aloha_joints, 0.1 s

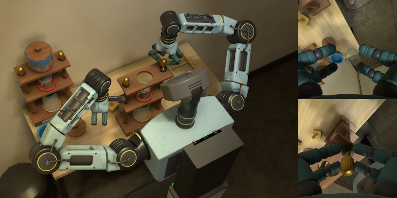R joints 129 37 -89 107 128 -103 -146, 354 -104 360, 0 1 -100, -77 -64 0, 16, tips 19 -16 109, 19 16 109, -19 17 109, -19 -17 110. L joints 139 72 -91 134 135 -110 40, 259 233 331, 0 0 -100, -87 50 0, 33, tips 19 24 110, 19 -24 109, -19 -25 109, -19 25 109. Torso joints 605. Camera -500 546 1671, 46 -32 -83, -50 -87 6
[2.430, 1.255, -1.590, 2.336, 2.351, -1.924, 0.701, 0.29, 0.019, 0.024, 0.110, 0.019, -0.024, 0.109, -0.019, -0.025, 0.109, -0.019, 0.025, 0.109, 2.253, 0.654, -1.550, 1.861, 2.233, -1.806, -2.544, 0.14, 0.019, -0.016, 0.109, 0.019, 0.016, 0.109, -0.019, 0.017, 0.109, -0.019, -0.017, 0.110, 0.605]

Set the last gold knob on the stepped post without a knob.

[2.430, 1.255, -1.590, 2.336, 2.351, -1.923, 0.701, 0.30, 0.019, 0.025, 0.110, 0.019, -0.024, 0.109, -0.019, -0.025, 0.109, -0.019, 0.025, 0.109, 2.252, 0.652, -1.553, 1.868, 2.230, -1.808, -2.540, 0.14, 0.019, -0.016, 0.109, 0.019, 0.016, 0.109, -0.019, 0.004, 0.101, -0.019, -0.004, 0.101, 0.605]
